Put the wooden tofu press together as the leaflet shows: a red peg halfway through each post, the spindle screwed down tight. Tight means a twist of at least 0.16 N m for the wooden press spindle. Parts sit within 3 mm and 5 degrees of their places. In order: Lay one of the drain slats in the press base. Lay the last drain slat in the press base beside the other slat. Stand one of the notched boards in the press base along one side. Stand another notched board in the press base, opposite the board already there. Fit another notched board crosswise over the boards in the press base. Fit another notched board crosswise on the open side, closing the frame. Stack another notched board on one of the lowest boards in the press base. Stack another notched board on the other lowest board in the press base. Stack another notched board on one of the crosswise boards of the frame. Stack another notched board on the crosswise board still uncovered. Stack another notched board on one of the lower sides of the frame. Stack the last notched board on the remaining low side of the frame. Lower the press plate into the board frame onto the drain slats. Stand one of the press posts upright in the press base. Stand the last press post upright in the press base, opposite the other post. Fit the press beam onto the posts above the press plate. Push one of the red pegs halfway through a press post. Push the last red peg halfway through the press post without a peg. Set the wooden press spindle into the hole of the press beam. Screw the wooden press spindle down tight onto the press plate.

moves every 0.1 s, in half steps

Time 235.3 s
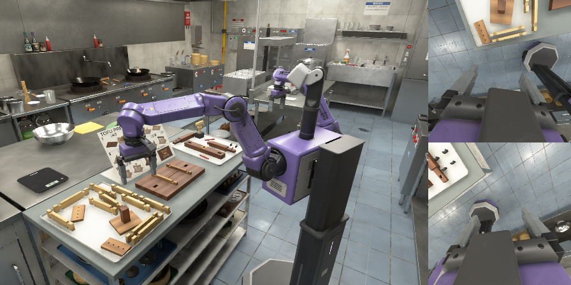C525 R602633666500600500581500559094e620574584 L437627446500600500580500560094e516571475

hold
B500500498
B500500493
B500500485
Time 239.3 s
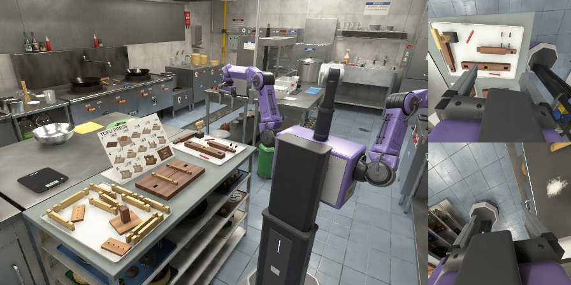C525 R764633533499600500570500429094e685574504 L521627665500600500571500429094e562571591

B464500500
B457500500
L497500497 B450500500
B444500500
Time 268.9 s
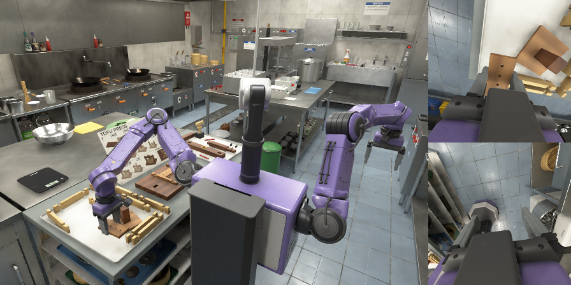C525 R669633485500600500585500447094e599574438 L405682446499600500547500588049e440601516

L481460566500532500500
L474466576500538500500e560484528
L475472585500542500500e561488526
L481478590501542498500e566488524
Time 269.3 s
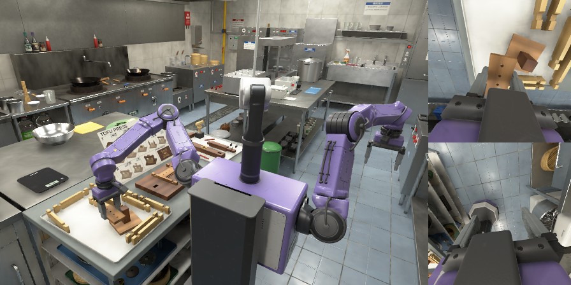C525 R669633485500600500585500447094e599573438 L401676459499600500566501575049e451597521

L493484597503542499500e574486521
L508490599503542499500e579488519
L518496599502542501500e584490518
L528502601500542500500e589494516
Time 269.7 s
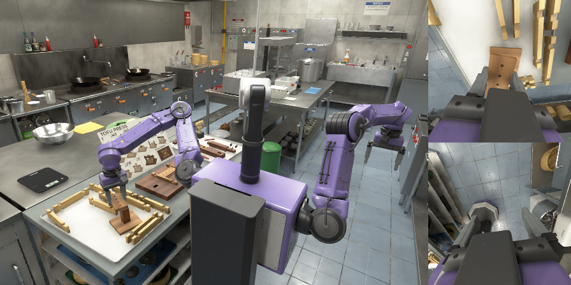C525 R669633485500600500585500447094e599574438 L402674477499600500583500556049e464595525

L533506606500542500500e593496511
L541508609501542498500e593498505
L543510608503542499500e591498500
L548512606503542499500e589500495
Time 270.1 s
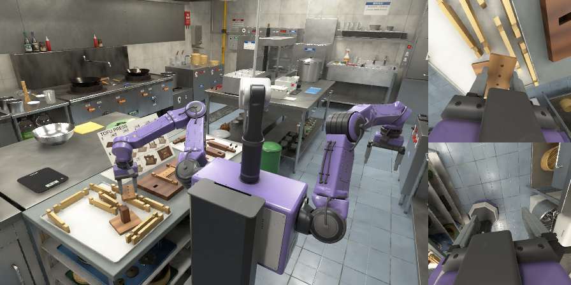C525 R669633485500600500585500447094e599574438 L409676496500600500594500533049e481595527

L553514605502540501500e586502491
L558514603500540500500e586504487
L562512598501538498500e584504482
L568510596501538498500e580504476
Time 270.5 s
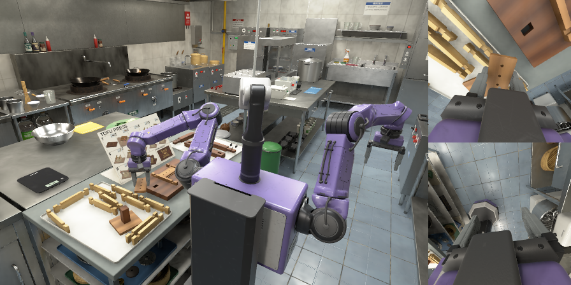C525 R669633485500600500585500447094e599573438 L420678514500600499600500509049e497596525

L570506595503538499500e577504472
L572506596503538499500e571504472
L575510595503538499500e565506471
L573512594501538498500e555510473
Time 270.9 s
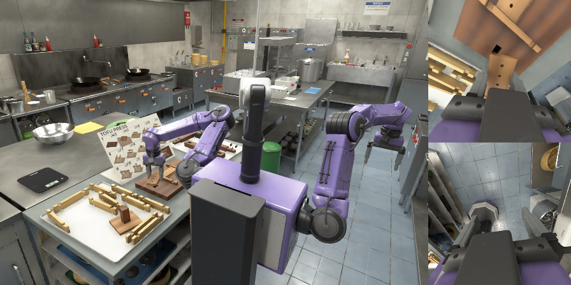C525 R669633485500600500585500447094e599573438 L432680530500600500599500486049e510598521

L572514596501536498500e546512478
L572516596501536498500e538512482
L574516597503536499500e535512484
L572514592503536499500e529512488
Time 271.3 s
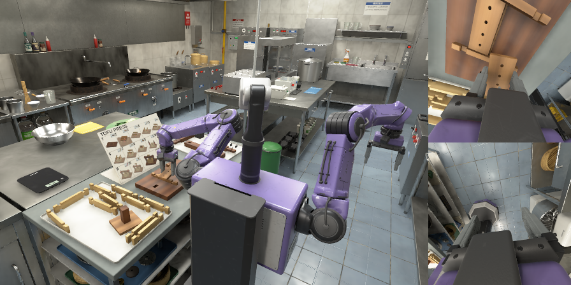C525 R669633485500600500585500447094e599574438 L445683547500600500593500464049e518600517

L564514584503534499500e521514492
L552518568501528498500e514514497
L541524552501520498500
L525526533501512498500
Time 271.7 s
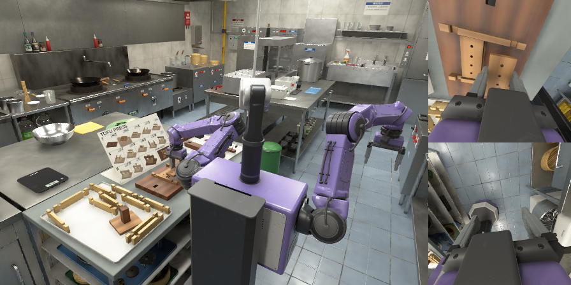C525 R669633485500600500585500447094e599574438 L454686559500600500586500449049e521603516

L514526519502508501500
L506522507
L501516503
L500508500
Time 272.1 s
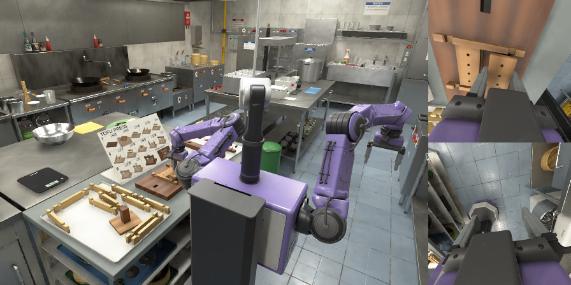C525 R669633485500600500585500447094e599574438 L456690560500600500585500447049e521605517

hold
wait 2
L501502498
L501504498501498498500
L498508499
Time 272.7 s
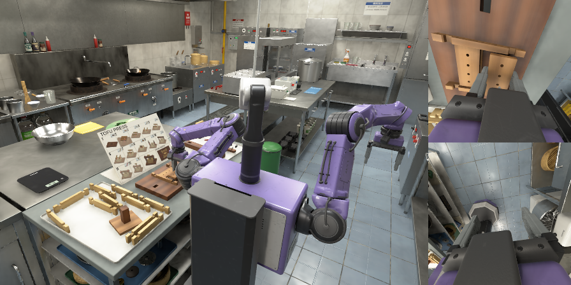C525 R669633485500600500585500447094e600574438 L456691560500600500585500447049e521605517

L498512499
L498516499
L500518500
L500518500
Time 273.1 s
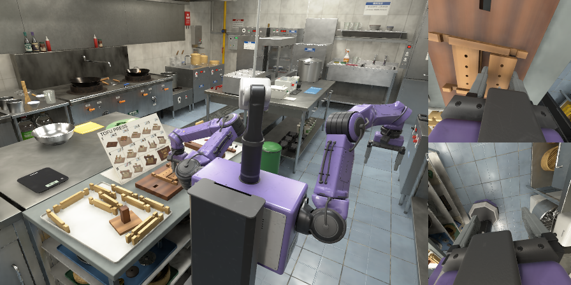C525 R669633485500600500585500447094e600574438 L455693560501600501585500448049e521606518

L500516500e501514507
L500514500
L501510498
L501508498
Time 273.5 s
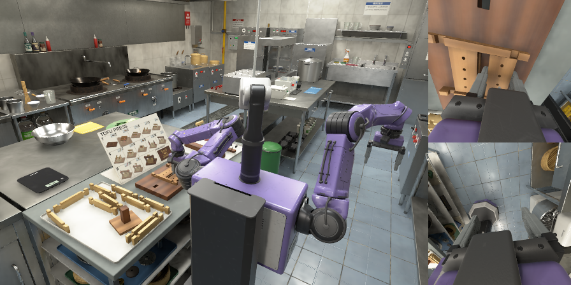C525 R669633485500600500585500447094e599573438 L455696560501600501585500448049e521608519

L501504498
hold
hold
L500502500500500500514
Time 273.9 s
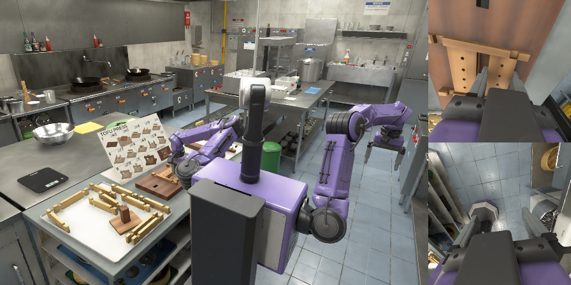C525 R669633485500600500585500447094e599573438 L456696560500600500585500448049e521608519

L500502500500500500508
hold
L500502500500500500504
hold
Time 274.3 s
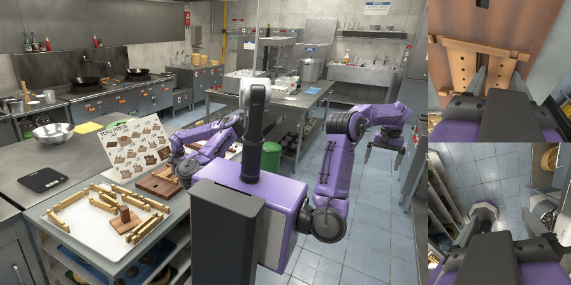C525 R669633485500600500585500447094e599573438 L456696560500600500585500448060e521608519

hold
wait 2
L498498499500500500497
L498498499501500503500
L499496497504500506500
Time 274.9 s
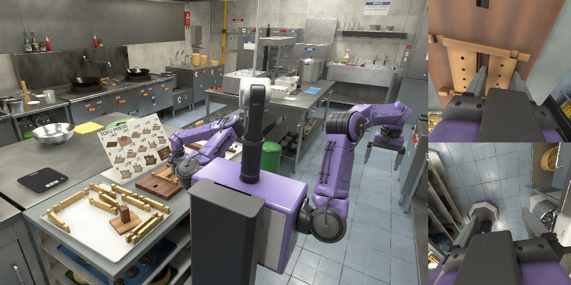C525 R669633485500600500585500447094e599573438 L455696560500600500585500448057e521608519

L499496497505500509500
L498494495508500512500
L496494494509500515500e525500476
L497494492510500517500e528496471
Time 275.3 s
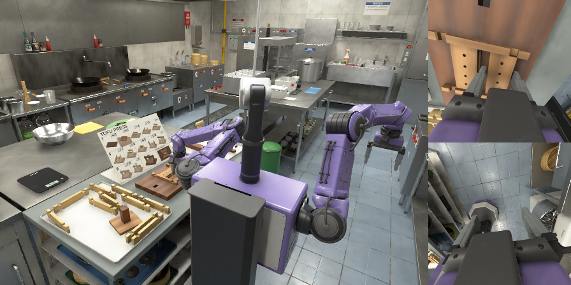C525 R669633485500600500585500447094e599573438 L455695559493600505585508448057e525608516

L497492492510500517500e526492470
L499492493509500515500e523492473
L496494494508500512500e516492478
L497496497505500509500e509490484
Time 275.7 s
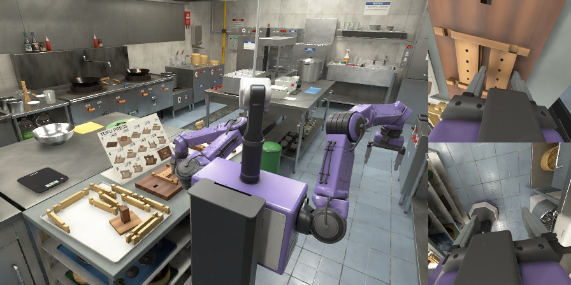C525 R670633485500600500585500447094e600574438 L455694558484598510584519449057e529607512

L498498499504500506500e502488490
Le501490494
hold
hold
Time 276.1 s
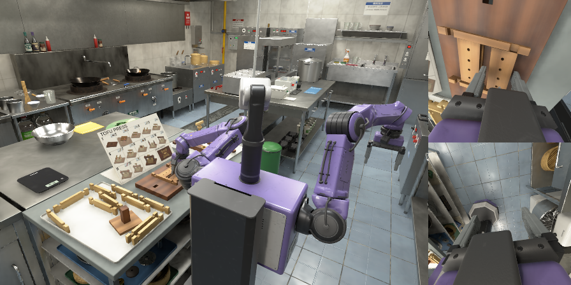C525 R669633485500600500585500447094e600574438 L454694558481598512583522449057e529605510

hold
L498500499
Le492488503
L495498502
L492498503e482480506
L489500506e480482507
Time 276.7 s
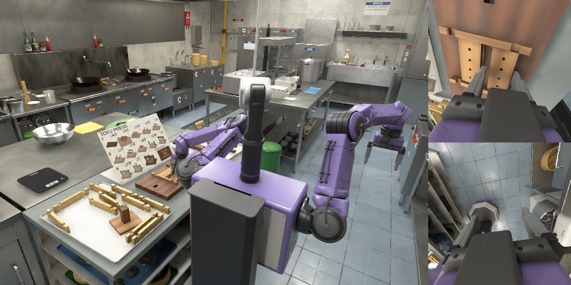C525 R669633485500600500585500447094e599573438 L454694558481598512583522449057e528603511

L489500506e477482508
L488498508e479484508
L488498508e481484509
L488500508e483490508
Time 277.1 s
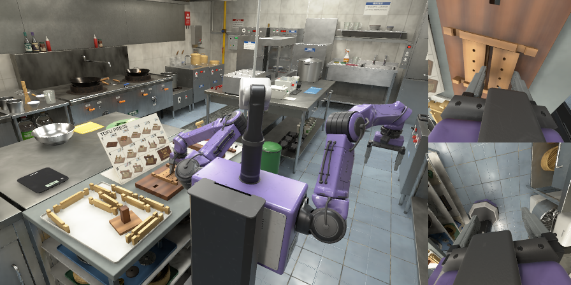C525 R669633485500600500585500447094e600573438 L452693559482598512583522449057e524600512

L491500505e489496506
L494500504e494500504
Le498500504
L497500501
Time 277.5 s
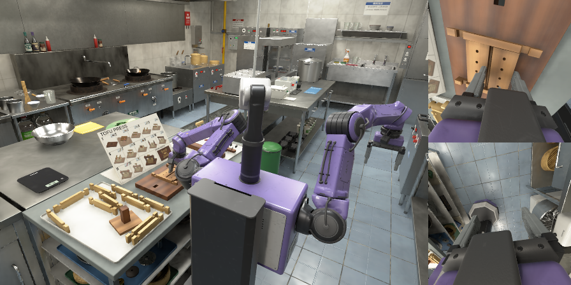C525 R669633485500600500585500447094e600574438 L450694560482598512583522449057e522600513

hold
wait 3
L499500502
hold
L497498501
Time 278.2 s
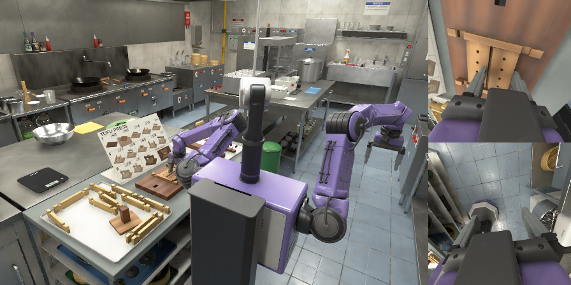C525 R669633485500600500585500447094e599573438 L450694560481598512583522449057e522600514

L500494500
L501486498
L502480494e497480486
L499472491e490468483
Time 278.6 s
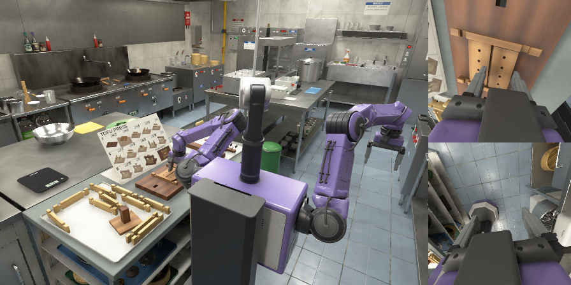C525 R669633485500600500585500447094e599573438 L450691560481598512583522449057e522598513

L494468489500500500469e487468484
L479466482498500499500
L463468475
L444470467497500497500
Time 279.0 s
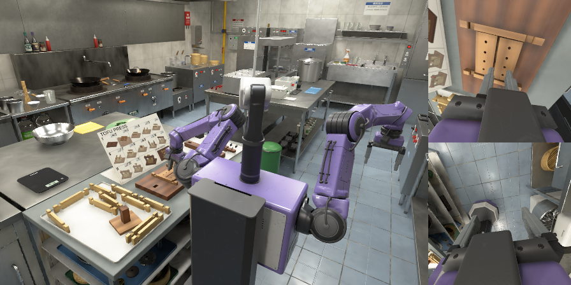C525 R670633485500600500585500447094e599573438 L446685557482598511583521449026e519593510

L430474459498498495500
L418476452498498495500e444478519
L413478450497498497500
L411478449497500497500
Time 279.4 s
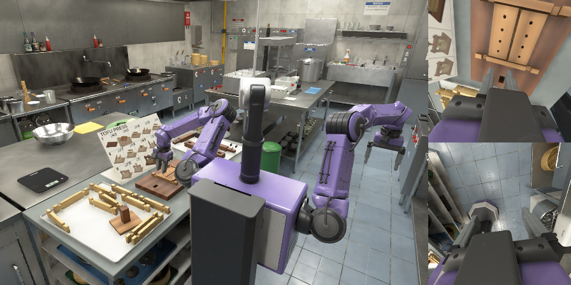C525 R669633485500600500585500447094e600573438 L432681549485598510584518449026e510589513

L408480450495500496500
L404486450e420488524
L400490453497498497500e417496527
L397496456497498497500e410500527
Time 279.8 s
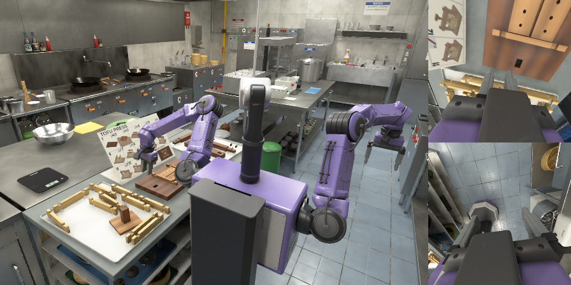C525 R669633485500600500585500447094e600573438 L415678540488599508585514449026e496586517

L394500459497498497500e401504523
L390504457497500497500e396508519
L389504455497500497500e394512513
L391502455497500497500e395514507
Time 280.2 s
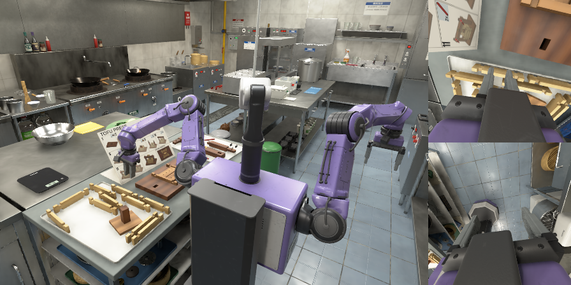C525 R669633485500600500585500447094e600573438 L396679532491599506585511449026e478586520

L393502456497498497500e399518502
L394502457497498497500e399524496
L392502458497498497500e399528492
L391502460497500497500e400532485
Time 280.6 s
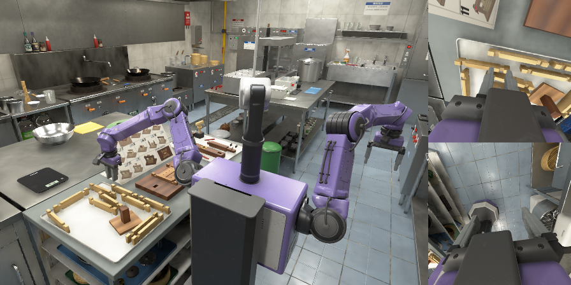C525 R669633485499600500585501447094e600573438 L379679525494600504586507450026e459590520

L392502458497500497500e400536479
L394502457497500497500e403540474
L395504455e405546468
L395502455499498497500e405552462
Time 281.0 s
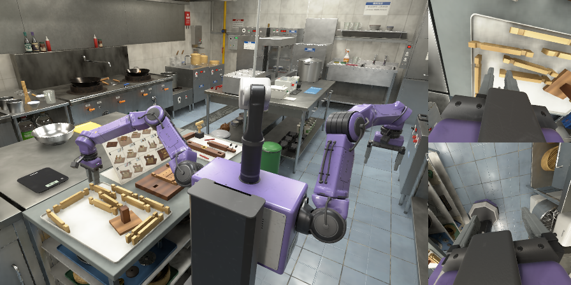C525 R669633485499600500585500447094e600573438 L358680516497600502586504449026e441597515

L395502455499498497500e407566463
L400506459499498497500e415580466
L410512466498500499500e423590467
L428522476498500499500e437588469
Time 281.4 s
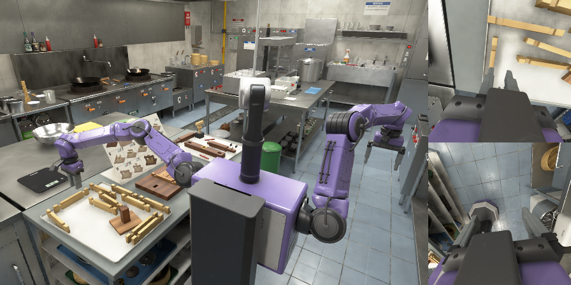C525 R669633485500600500585500447094e600573438 L343681510499600501587501450026e426610509

L445530485498500499500e452580471
L468534493e469560480
L483536499e484540491
L493528501e494524498
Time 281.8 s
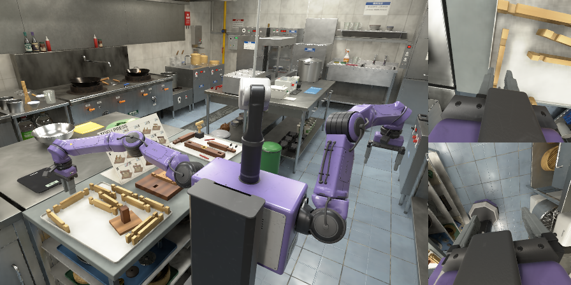C525 R669633485500600500585500447094e600574438 L336687508500600500587499450026e419622505

L497518501e497514501
hold
hold
L500500500
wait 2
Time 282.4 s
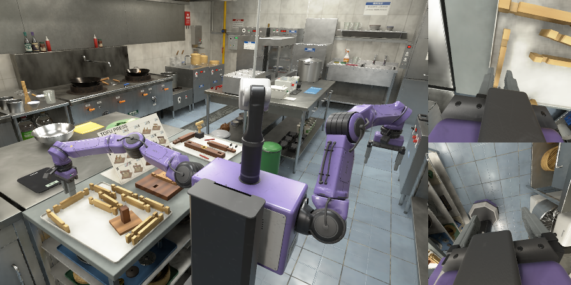C525 R669633485500600500585500447094e600574438 L335689508500600500587500450026e419624505

L499502502
L497504501
L498508499
L498512499
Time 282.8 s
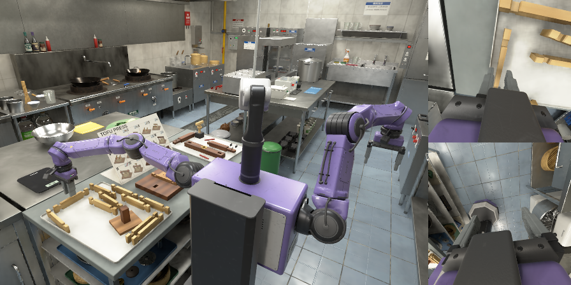C525 R669633485500600500585500447094e600574438 L335690508500600500587500450026e418625504

L498516499
L498520499
L498524499
L498528499
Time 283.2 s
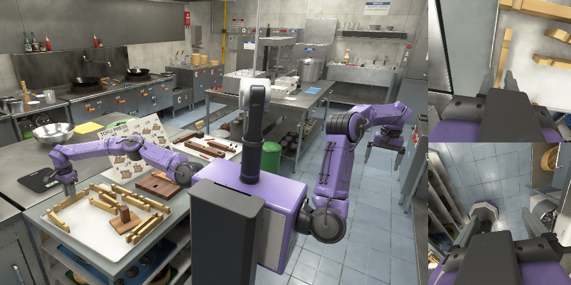C525 R669633485500600500585500447094e600574438 L335694508500600500587500450026e418626504

L500526500
L500522500
L499514502
L500508500
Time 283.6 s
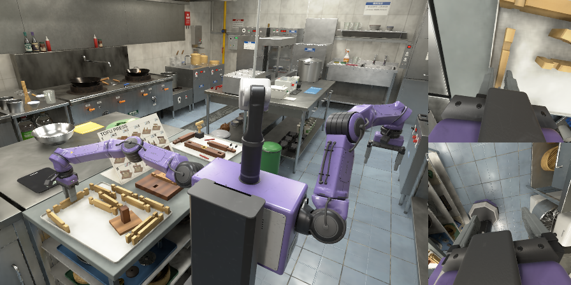C525 R669633485500600500585500447094e600574438 L335698508500600500587500450026e417628503

L500504500
hold
hold
hold
L500500500500500500474
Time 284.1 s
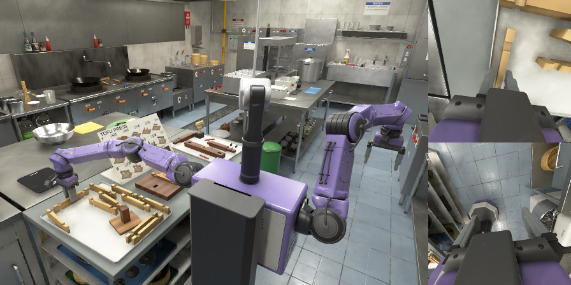C525 R669633485500600500585500447094e600574438 L335698508500600500587500450026e417628503

hold
hold
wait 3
L500494500
L500488500
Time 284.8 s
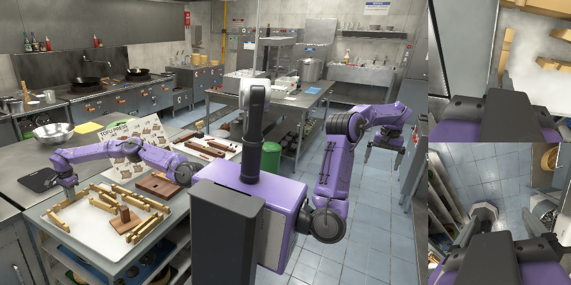C525 R669633485500600500585500447094e600574438 L335698508500600500587500450011e417628503

L500478500
L500468500
L502456501e505492509
L506446502e508484512
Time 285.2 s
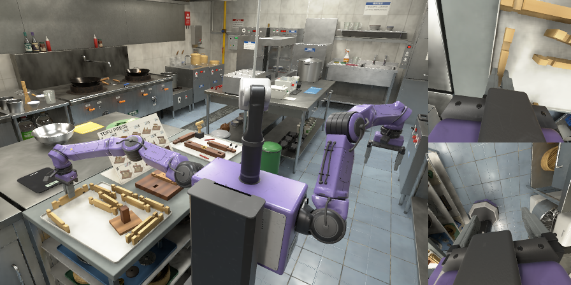C525 R669633485500600500585500447094e600574438 L335692508500600500587500450011e418627504

L518446503
L532452507
L554460512
L574470516
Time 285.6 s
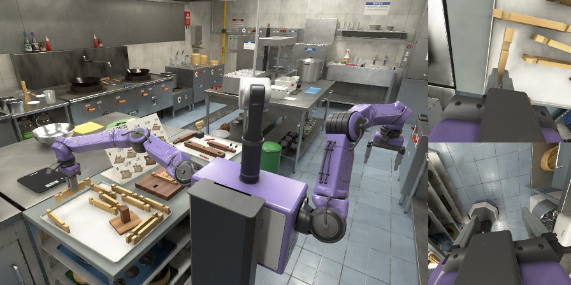C525 R669633485500600500585500447094e599573438 L341684509499600501587501450011e423620509

L595480521
L609490525499502497500
L618494524
L619496522e602458550
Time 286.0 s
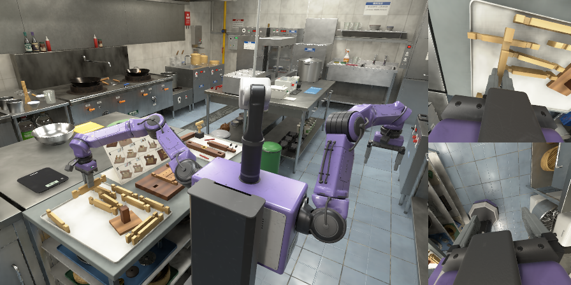C525 R669633485500600500585500447094e599573438 L359682514499600501586501450011e438608520

L619496522e603464544
L615496525e604470538
L611496535499502497500e601472528
L606498543e598478520
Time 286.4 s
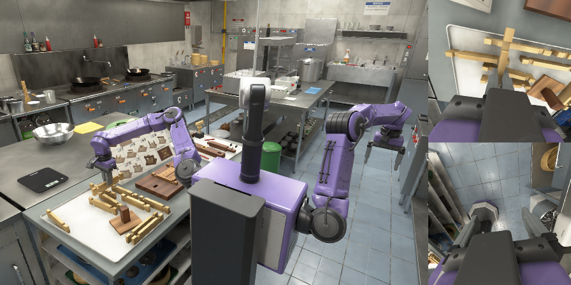C525 R669633485500600500585500447094e599573438 L379681519499600500586501449011e457602527

L598498555e594484514
L593498563e589488510
L585498576e585490506
L582496583e577492503
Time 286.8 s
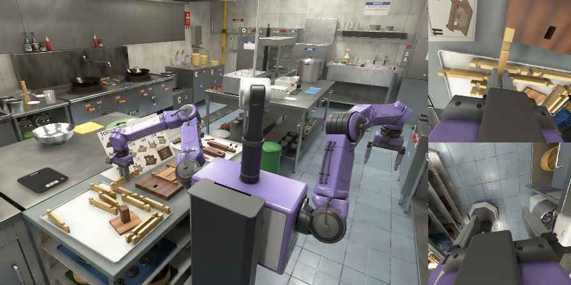C525 R669633485500600500585500447094e599574438 L395681530500600500586500449011e473600530

L578498588500502500500e572496500
L578498588e568498499
L578500588e562502496
L578500588e557502494
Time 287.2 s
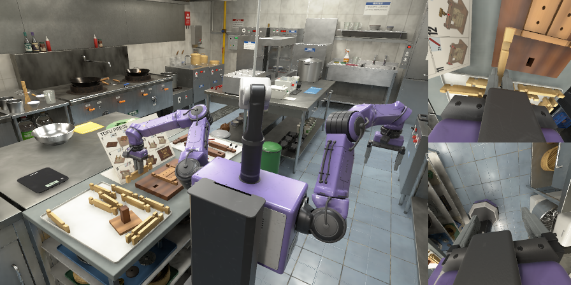C525 R669633485500600500585500447094e599573438 L409681546499600500586500448011e486600530

L579500586e553504492
L579500584501502498500e549504493
L578502581e544508493
L575506580e537510494
